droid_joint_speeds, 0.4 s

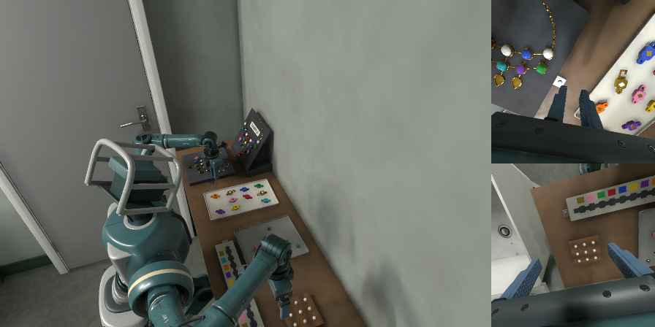R joints -10 123 30 112 -53 92 -145, 353 -326 237, 0 0 -100, 0 100 0, 110. L joints 75 91 -71 115 -88 94 41, 347 438 66, 1 1 -100, 30 -95 0, 22. Torso joints 256. Base. Camera 157 -792 1124, 21 75 -63, 95 -31 -5

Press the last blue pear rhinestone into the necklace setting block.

[0.00, 0.00, 0.00, 0.01, 0.00, 0.00, 0.00, 0.00, 0.12, -0.70, -0.04, 0.03, -0.07, 0.15, 1.13, 0.80, 0.002, 0.000, 0.000, 0.000]
